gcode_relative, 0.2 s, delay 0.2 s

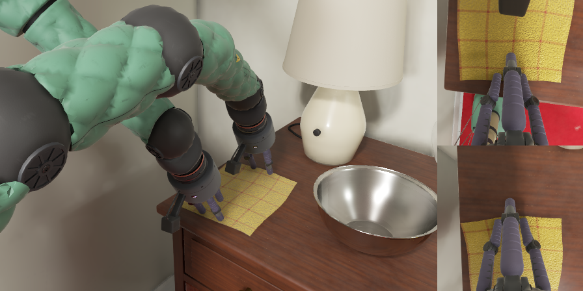R 791 -69 915, 48 6 -88, 53 -81 24, 35. L 585 -89 915, 50 6 -86, 53 -81 26, 35. Camera 58 -523 1413, 69 55 -47, 63 -78 1

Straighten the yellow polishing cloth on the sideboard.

T1 G91 G1 X-0.5 Y0.2 Z-0.5 A-0.1 B0.0 C0.0 S25.1
T2 G91 G1 X-0.8 Y-0.3 Z0.5 A-0.1 B-0.2 C0.0 S25.3
